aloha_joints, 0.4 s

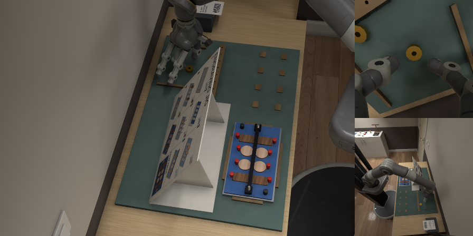R joints 3 45 7 81 -25 65 -87, 701 9 68, -1 -2 -100, 26 97 -2, 39, tips 0 -33 176, 30 125 157, 0 30 178, -30 121 160. Torso joints 729. Base. Camera 36 1221 1487, 32 -53 -78, -88 -47 -4
[0.061, 0.785, 0.126, 1.411, -0.438, 1.126, -1.510, 0.26, 0.000, -0.033, 0.176, 0.030, 0.125, 0.157, 0.000, 0.030, 0.178, -0.030, 0.121, 0.160, 0.729, 0.000, 0.000, 0.000]

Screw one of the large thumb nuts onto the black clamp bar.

[0.059, 0.811, 0.126, 1.422, -0.429, 1.081, -1.489, 0.26, 0.000, -0.032, 0.175, 0.030, 0.124, 0.156, 0.000, 0.030, 0.178, -0.030, 0.126, 0.156, 0.729, 0.000, 0.000, 0.000]
